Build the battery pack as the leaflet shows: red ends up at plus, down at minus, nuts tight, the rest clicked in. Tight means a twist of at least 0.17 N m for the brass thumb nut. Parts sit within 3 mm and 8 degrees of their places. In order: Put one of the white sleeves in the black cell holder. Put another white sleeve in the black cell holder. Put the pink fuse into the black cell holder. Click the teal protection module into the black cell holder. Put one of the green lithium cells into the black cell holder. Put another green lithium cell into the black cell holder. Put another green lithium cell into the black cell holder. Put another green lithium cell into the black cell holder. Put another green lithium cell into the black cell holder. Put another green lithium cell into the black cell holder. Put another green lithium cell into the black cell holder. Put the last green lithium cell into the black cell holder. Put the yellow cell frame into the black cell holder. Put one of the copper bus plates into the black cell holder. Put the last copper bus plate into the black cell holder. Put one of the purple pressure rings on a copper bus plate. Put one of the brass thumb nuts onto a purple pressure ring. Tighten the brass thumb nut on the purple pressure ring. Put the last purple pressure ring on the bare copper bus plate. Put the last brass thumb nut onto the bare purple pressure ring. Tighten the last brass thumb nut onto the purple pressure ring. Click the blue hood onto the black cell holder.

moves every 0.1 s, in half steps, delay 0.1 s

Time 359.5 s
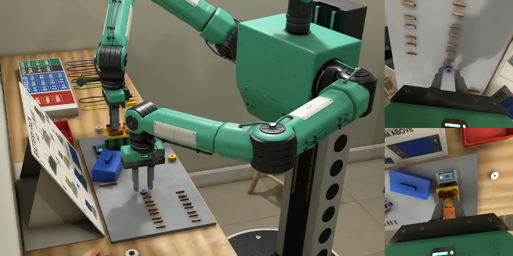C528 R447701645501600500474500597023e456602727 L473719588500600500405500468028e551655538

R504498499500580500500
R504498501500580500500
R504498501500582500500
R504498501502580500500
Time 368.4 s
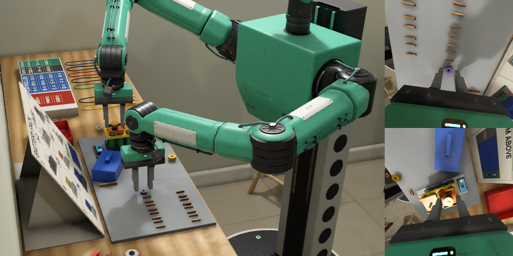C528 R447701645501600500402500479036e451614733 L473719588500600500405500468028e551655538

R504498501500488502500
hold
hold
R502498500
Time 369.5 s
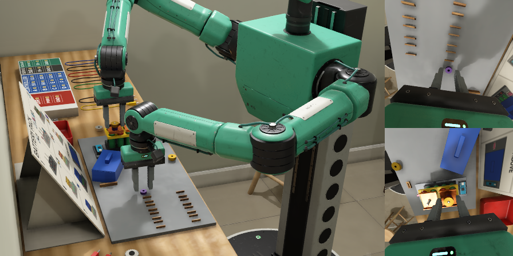C528 R447701645500600500406500465033e451614733 L473719588500600500405500468028e551655538

hold
R502498501500500500496
hold
R504498499500500500496
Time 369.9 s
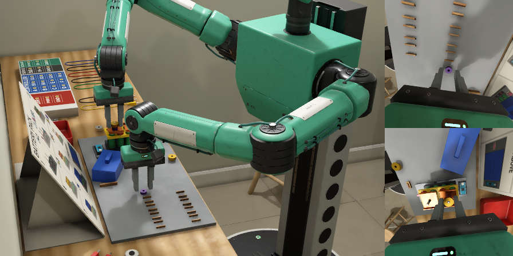C528 R447701645500600500406500465025e451614733 L473719588500600500405500468028e551655538

hold
R502498500500500500496
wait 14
R504498499
hold
hold
R504498499500504500500
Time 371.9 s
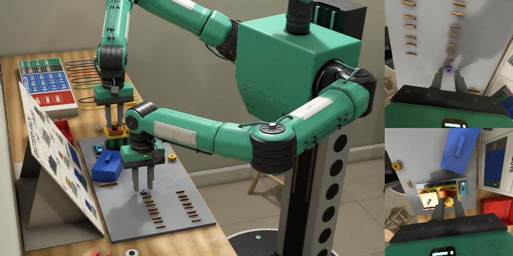C528 R447701645500600500406500465023e451614733 L473719588500600500405500468028e551655538

R504498499500514500500
R504498499500526500500
R502498500500532500500
R502498500500532500500
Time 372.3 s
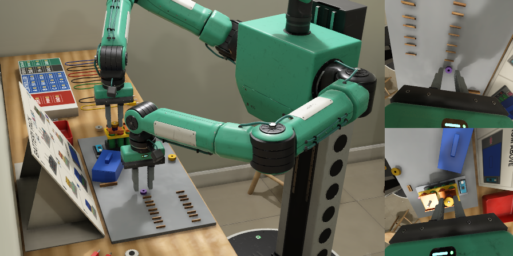C528 R447701645500600500403500476023e451614733 L473719588500600500405500468028e551655538

R502498500500532500500
R502498500500494500500
hold
hold
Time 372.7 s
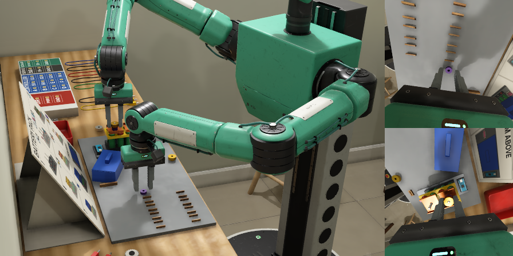C528 R447701645501600500401500483023e451613733 L473719588500600500405500468028e551655538

hold
hold
R502498500500500500514
R502498500500500500513
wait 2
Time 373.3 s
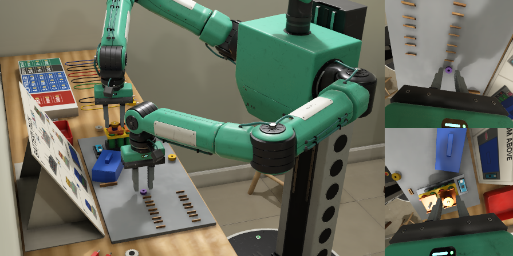C528 R447701645501600500402501483036e451613733 L473719588500600500405500468028e551655538

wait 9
R504498499500498500500
R504498499500496500500
hold
hold
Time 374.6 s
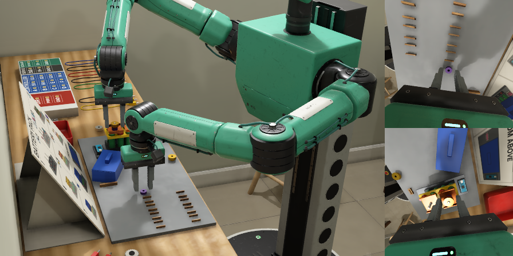C528 R447701645501600500402501481036e451613733 L473719588500600500405500468028e551655538

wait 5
R502498501500500500496
hold
hold
R504498499500500502496
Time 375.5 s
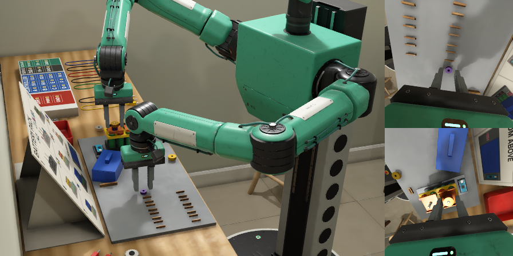C528 R447701645501600500402501481032e451613733 L473719588500600500405500468028e551655538

hold
R502498500500500500496
hold
R502498500500500500496
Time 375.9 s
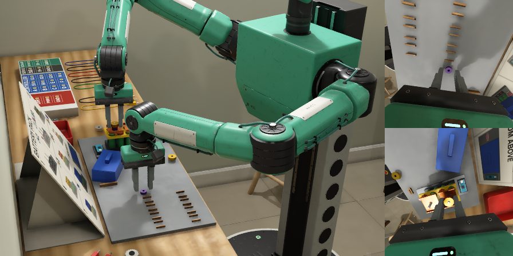C528 R447701645501600500402501481024e451613733 L473719588500600500405500468028e551655538

hold
R504496499500500500496
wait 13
R502496500500502500500
R502496500500510500500
R502496500500518500500
R502496500500522500500
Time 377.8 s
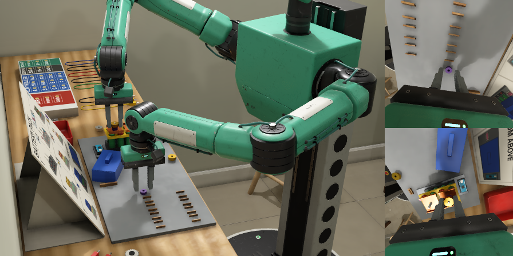C528 R447701645501600500401501483023e451613733 L473719588500600500405500468028e551655538

R502496500500524500500
R502498500500524500500
R502498500500494500500
hold
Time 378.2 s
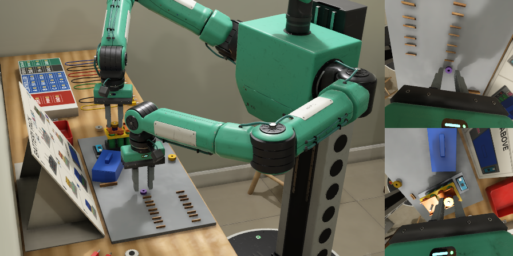C528 R447701645501600500400501499023e452612732 L473719588500600500405500468028e551655538

hold
hold
hold
R502498500500500500514
R502498500500500500513
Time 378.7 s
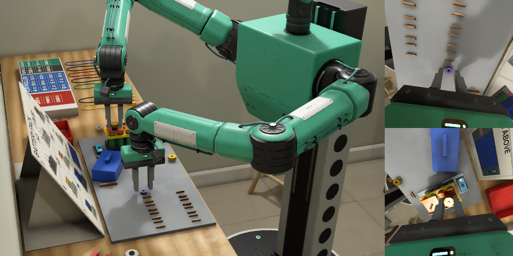C528 R447701645501600500400501493023e452612732 L473719588500600500405500468028e551655538

hold
hold
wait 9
R504498501500498500500
R504498499500496500500
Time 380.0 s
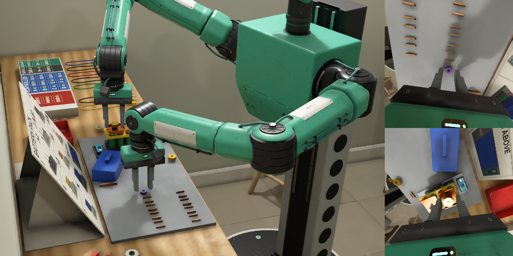C528 R447701645501600500400501493036e452612732 L473719588500600500405500468028e551655538

hold
hold
hold
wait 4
R502498500500500500464
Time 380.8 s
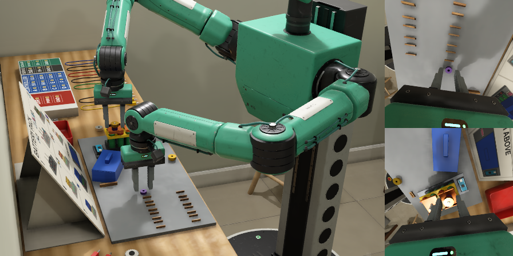C528 R447701645501600500400501491036e452612732 L473719588500600500405500468028e551655538

hold
hold
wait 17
R502498501500502502500
R502498501500510502500
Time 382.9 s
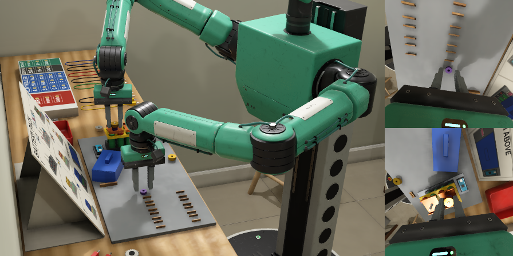C528 R447701645501600500400501491022e452612732 L473719588500600500405500468028e551655538

R502498501500518500500
R502498500500522500500
R504498499500524500500
R504498499500524500500
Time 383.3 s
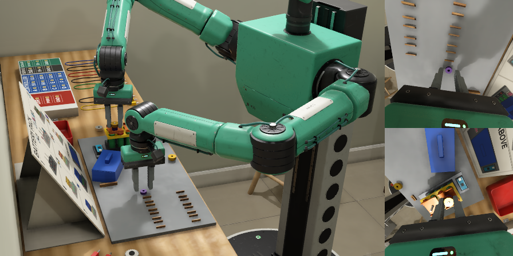C528 R447701645501600499400501503022e452612732 L473719588500600500405500468028e551655538

R502498500500524500500
R502498500500524500500
R502498500500524500500
R502498500500524500500
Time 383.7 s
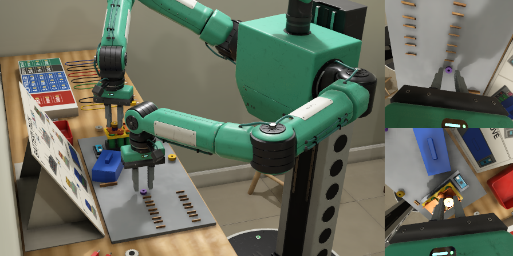C528 R447701645501600499402501519022e452610732 L473719588500600500405500468028e551655538

R502498500500524500500
R502498500500524500500
R502498500500496500500
hold
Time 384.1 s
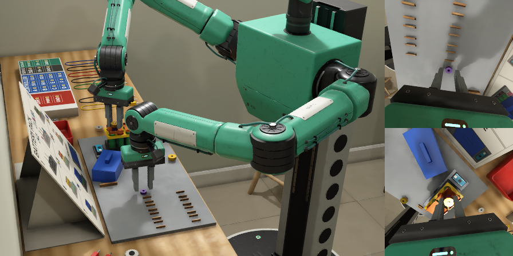C528 R447701645501600499405501532022e453609731 L473719588500600500405500468028e551655538

hold
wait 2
R502498500500500500514
hold
hold
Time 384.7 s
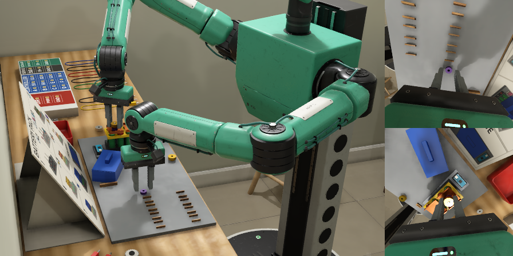C528 R447701645501600499404501527026e453609731 L473719588500600500405500468028e551655538

hold
hold
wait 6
R504498501500494500500
R504498501500472500500
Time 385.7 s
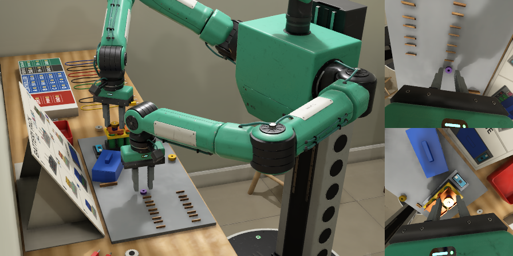C528 R447701645501600499404501527036e453610731 L473719588500600500405500468028e551655538

R502498500500452500500
R502498500500442502500
R502498501500440502500
R504498501500440500500
